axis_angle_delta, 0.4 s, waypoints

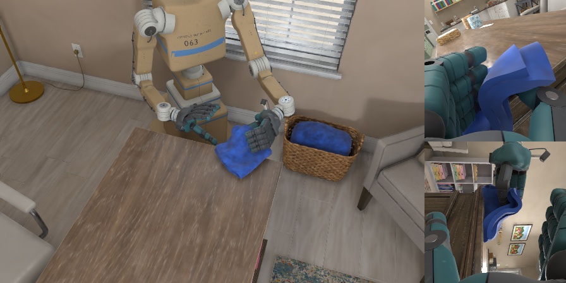R 534 -144 803, 82 57 8, -7 -3 100, 156, tips 0 -96 181, 43 93 184, 14 93 184, -14 93 184, -43 93 184. L 724 -61 855, 31 -95 -11, -89 -25 -37, 23, tips 0 26 180, 43 -23 183, 14 -23 183, -14 -23 183, -43 -23 183. Camera 1728 -751 2145, -61 31 -73, 45 89 0

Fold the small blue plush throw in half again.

right position: 0.0 0.0 0.0; thumb: 0.0 0.0 0.0; index: 0.0 -0.1 0.0; middle: 0.0 -0.1 0.0; ring: 0.0 -0.1 0.0; little: 0.0 -0.1 0.0
left position: -0.4 -0.1 -0.2; rotation: -0.24 0.97 0.00 0.7; gripper: 1.1; thumb: 0.0 -0.7 0.0; index: 0.0 0.6 0.0; middle: 0.0 0.6 0.0; ring: 0.0 0.6 0.0; little: 0.0 0.6 0.0
